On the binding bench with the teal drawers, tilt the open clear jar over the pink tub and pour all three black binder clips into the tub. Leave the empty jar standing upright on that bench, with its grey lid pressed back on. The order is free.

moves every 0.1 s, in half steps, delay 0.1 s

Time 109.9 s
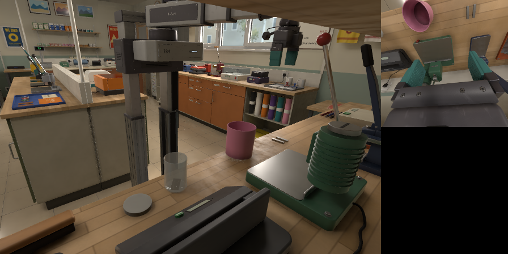C520 R587513449500600500578500562094e566464462

hold
R493500491502506498500
R481500477504516497500
R468500464507526495500
R459498457509532493500
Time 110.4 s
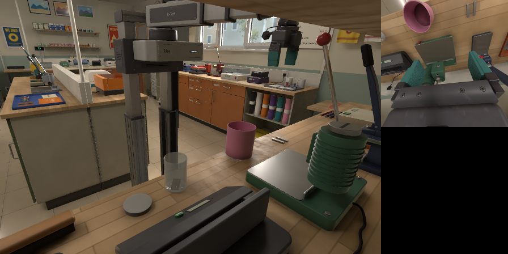C520 R585513446502600502583497556094e564464460

R450498450511540491500
R443498443513546490500
R435496440516548488500
R431496439516550488500
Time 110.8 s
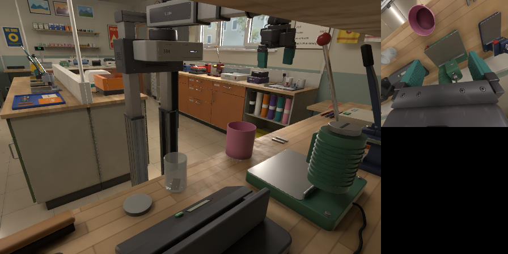C520 R574512435510599509595487529094e553464449

R427494441516554488500
R424492442516554488500
R422490444516552488500
R422490446516552488500
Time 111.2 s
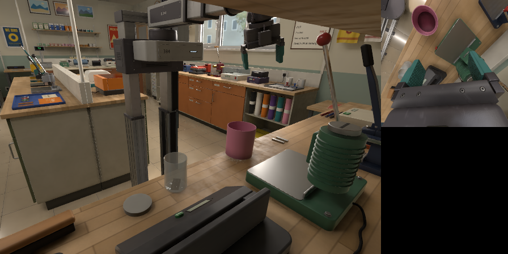C520 R561511424522596514597478494094e535464437

R422490448516552486500
R419488452518552486500
R417486454518552486500
R417484458518552486500
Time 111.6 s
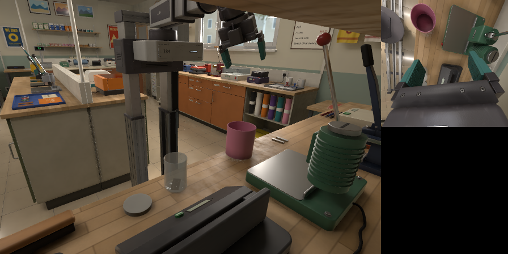C520 R544509413537592515585472456094e515464428

R414484459518552484500
R414484463518552484500
R410482465518552484500
R409482469518550482500
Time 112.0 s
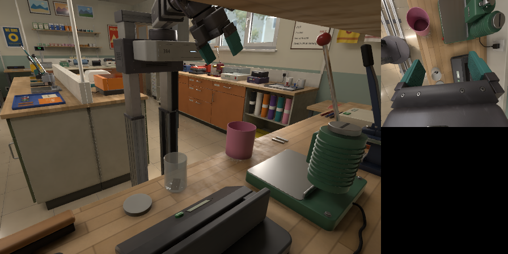C520 R524505404554584509555473421094e494464424

R409480471516550482500
R407480473517550480500
R406478478519550478500
R404476480519548478500
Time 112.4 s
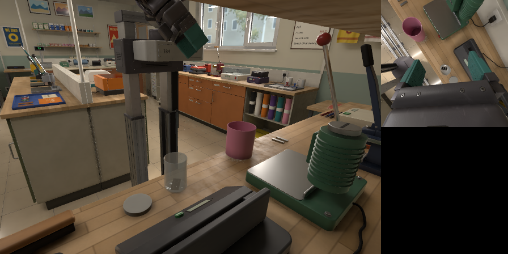C520 R505500398566575497519479404094e473464424

R407476485517546480500
R411478489515542480500
R422480493512538481500
R432482496512532483500
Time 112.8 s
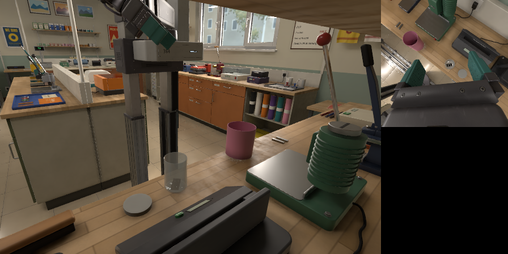C520 R488496395573566484489489401094e454464427

R444484497510526485500
R456488499507520489500
R472494499503514492500
R488498499
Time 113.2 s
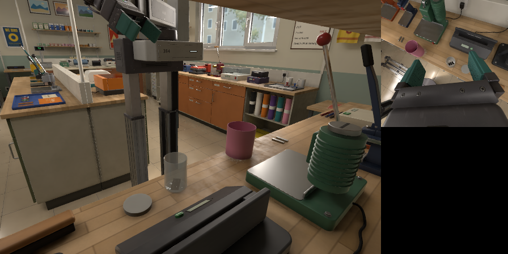C520 R474493394576559473467499405094e444464431

hold
hold
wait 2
R500504500
R500510500
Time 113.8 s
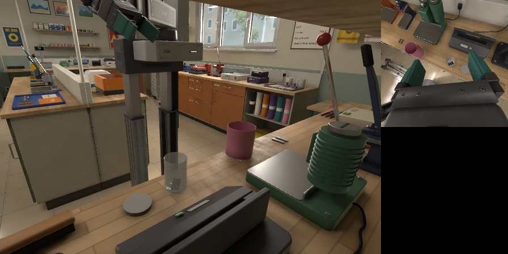C520 R474492394576558472466500406094e442464432

R500518500e500518500
R500524500e500526500
R500532500e500532500
R500540500e500540500
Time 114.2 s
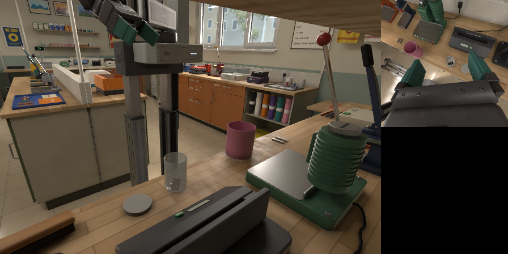C520 R474496394576558472466499406094e442467432

R500546500e500544500
R500552500e502546498
R500558500e502546498
R500558500e502546498
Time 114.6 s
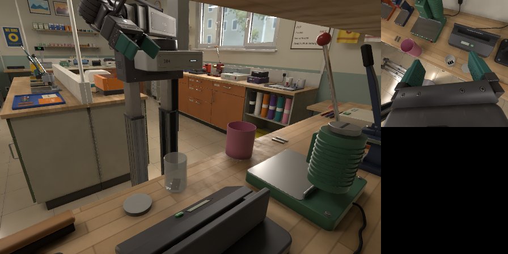C520 R474503394576558472466499406094e442476432

R500556500e502546498
R500556500e500546498
R500554500e500546500
R500556500e500546500
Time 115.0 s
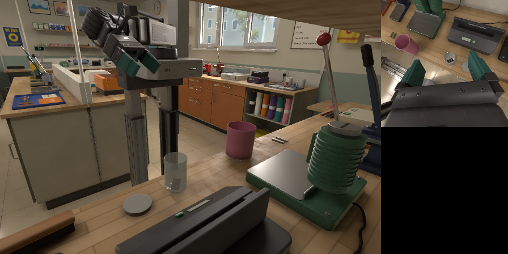C520 R474515394575560472466500406094e443486432

R500554500e500546500
R500554500e500546500
R500554500e500546500
R500554500e500546500
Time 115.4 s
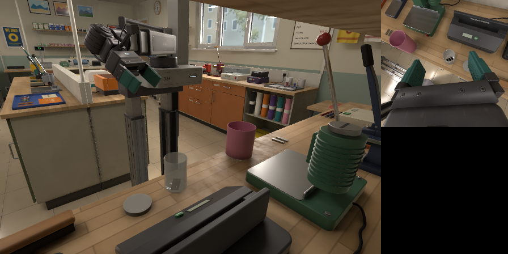C520 R474525394575560472466500406094e443496432

R500554500e500546500
R500552500e498546500
R500554500e500546500
R500554500e500546500
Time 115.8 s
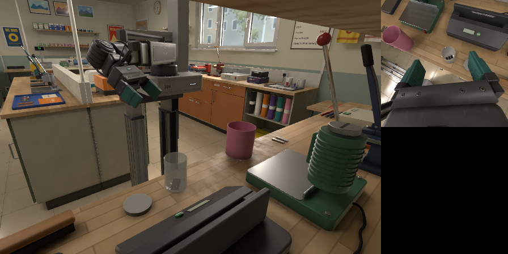C520 R474535394575560472466499406094e443506432

R500554500e500546500
R500554500e500546500
R500554500e500546500
R500554500e500546500
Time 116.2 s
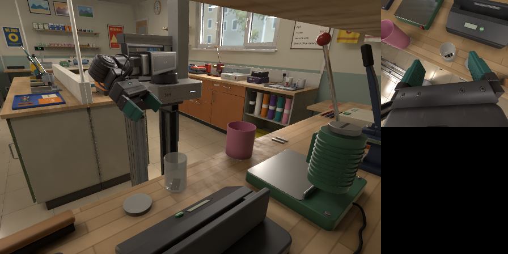C520 R474545394575560472466499406094e443516432

R500554500e500546500
R500554502e500546500
R500552502e498546500
R500554500e500546498
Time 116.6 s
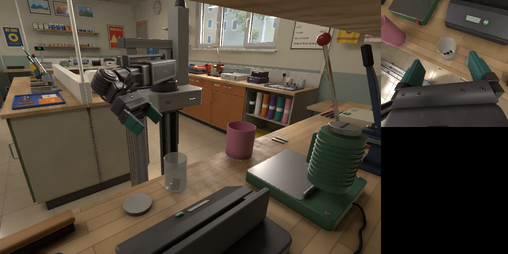C520 R474555394575560472466500406094e443526432

R500554498e500546498
R500554500e500546498
R498552500e498546500
R498554500e498546498
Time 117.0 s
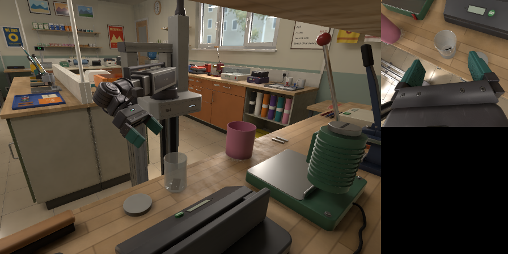C520 R474565394575560472466500406094e443536432

R500552500e500546498
R502554500e502546498
R500552500e500546498
R500550500e498546500
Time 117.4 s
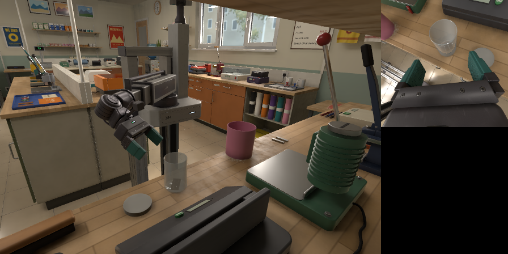C520 R474575394575560472466499406094e443546432

R500542500e496546500
R500534500e498538500
R500526500500500498500e498526500
R500516500e500516500
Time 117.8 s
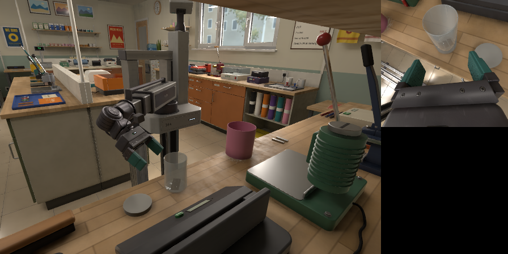C520 R474583394576559472466499406094e442556432

R500508500
hold
hold
hold
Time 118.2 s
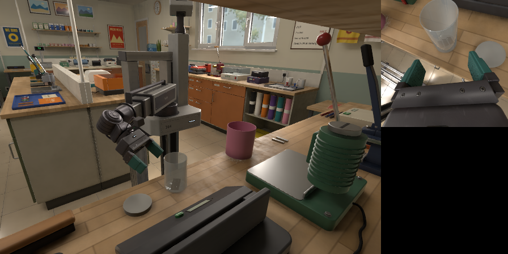C520 R474586394576558472466500406094e442558432

R521502492
R544502483
R559502475
R564500473500500500500
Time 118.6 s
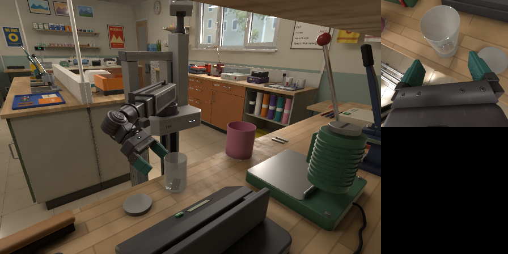C520 R480586392576559472466500406094e446558430

R561500477
R553500480
R540500485
R532500488
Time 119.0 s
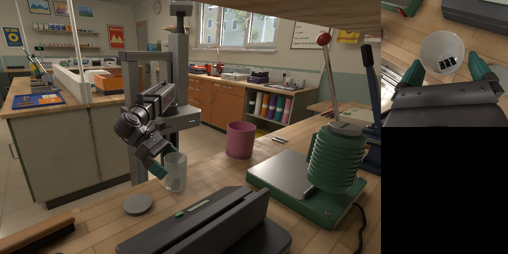C520 R491586387576559473466500406094e456558426

hold
R506500497
R500500500
hold
hold
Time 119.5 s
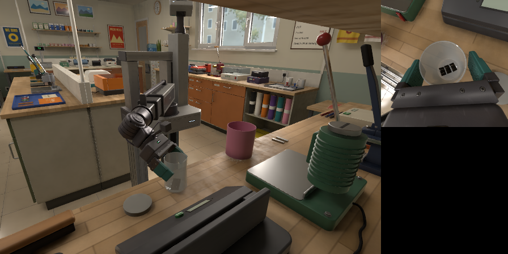C520 R494586386576559472466500406094e459558424

R500500500500500500460
R500500500500500500460
R500500500500500500460
R500500500500500500460
R500500500500500500460
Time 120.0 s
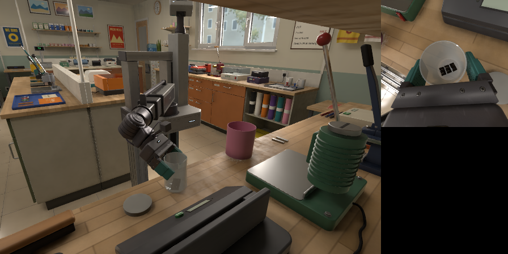C520 R494586386576559472466500406077e459558424

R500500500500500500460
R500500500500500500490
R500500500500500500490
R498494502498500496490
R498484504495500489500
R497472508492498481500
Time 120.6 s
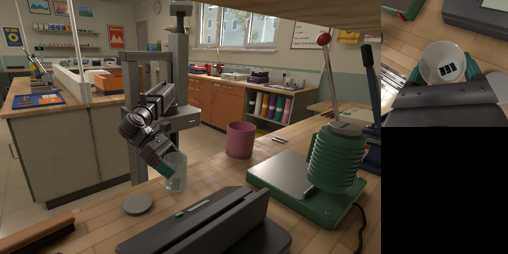C520 R494586386577558472466500406071e459558425

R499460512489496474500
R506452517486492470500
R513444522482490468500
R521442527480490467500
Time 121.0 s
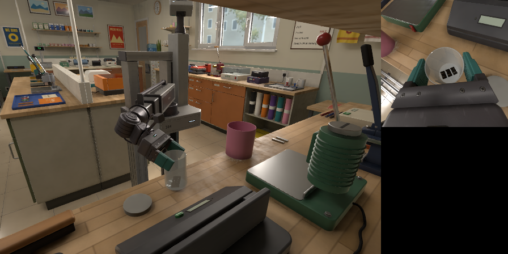C520 R494579388585543471469498405072e455558427

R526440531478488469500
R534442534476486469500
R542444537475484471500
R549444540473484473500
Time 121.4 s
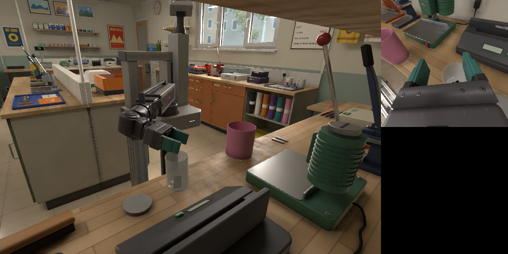C520 R500567395595519474475490404072e456558432

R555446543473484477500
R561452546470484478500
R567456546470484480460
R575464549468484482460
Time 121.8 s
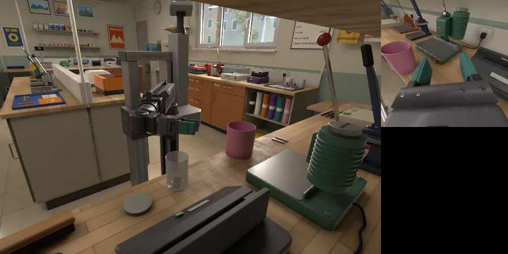C520 R510557403599499483483474405061e463558437

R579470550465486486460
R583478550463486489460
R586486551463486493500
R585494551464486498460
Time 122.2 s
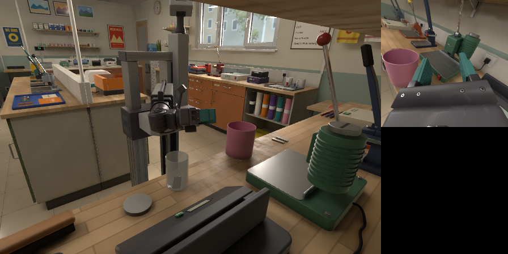C520 R526551413599486495489453412054e475558441

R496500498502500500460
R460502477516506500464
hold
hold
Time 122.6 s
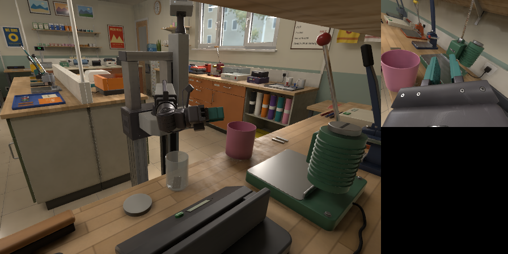C520 R530550416599485498490448415021e478558441

hold
R476506495503502504540
R455514490507502509540
R435520486509504511540
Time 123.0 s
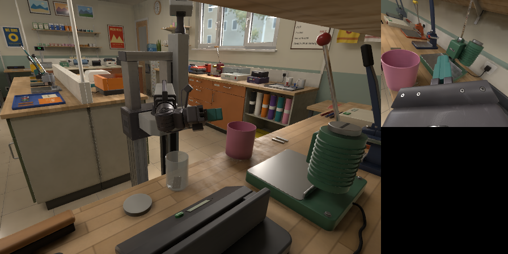C520 R529551415599486497490449415000e477558442

R428526483510506513540
R414532479514508518540
R404540478517508522540
R394546473521510525540
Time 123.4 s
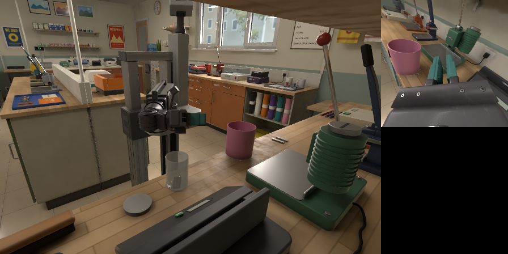C520 R514556412600496493491455411017e465558441

R393550471525512527540
R393556471529516530540
R393562469530520532540
R405564468532522534540
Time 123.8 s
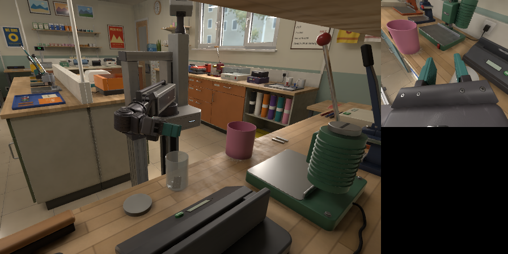C520 R492566406598516485490469405040e449558438

R419566468534524534540
R443562471532524532540
R465556474531524528540
R491546477525522525533
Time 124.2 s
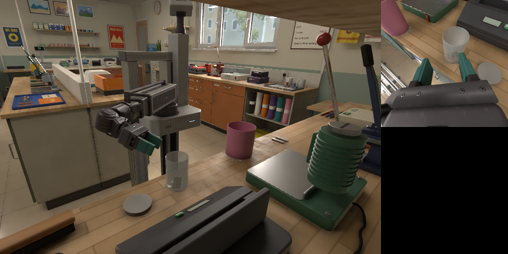C520 R475578400588541476480488403061e439558436

R509538477520520521500
R524526481514514514500
R530516484509508509500
R521508491
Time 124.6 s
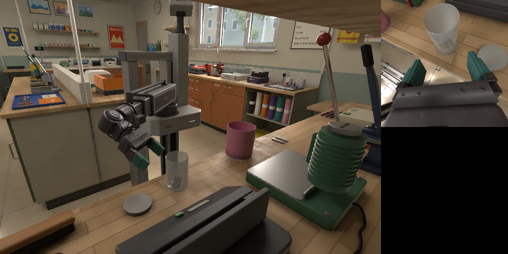C520 R476585396578556473468499405094e443558433

hold
hold
hold
R517500492
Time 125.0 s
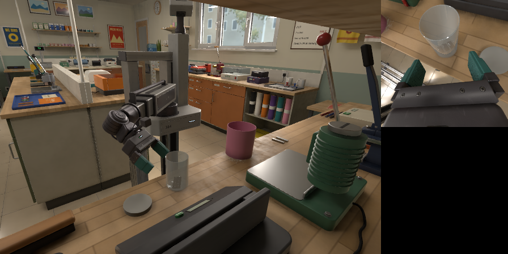C520 R479586394576558473467500406094e446558432

R536500486
R549500482
R553498480
R549498482
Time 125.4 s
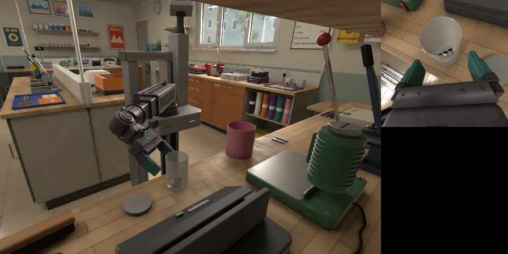C520 R486586392576558473467500406094e451558430

R542498485
R532498488
R523498491
R513500494
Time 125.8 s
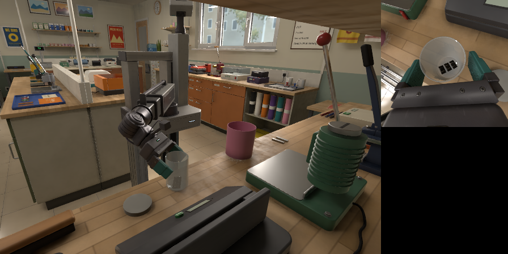C520 R494586388577558473467500406094e458558427

hold
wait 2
R500498500500500500460
R500500500500500500460
R500500500500500500460
